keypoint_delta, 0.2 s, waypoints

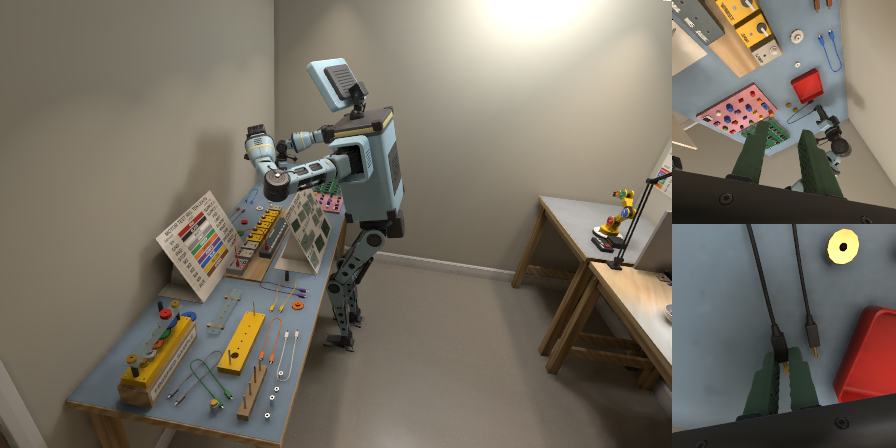R -276 951 2226, -1 100 0, 28 0 -96, 11. L -282 633 1674, 6 79 61, -66 -42 62, 30. Base. Camera 995, 4 49 87, 100 -8 0

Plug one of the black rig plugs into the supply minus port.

R498397521500501457489496478 L513475539485498500473507496 B500500500
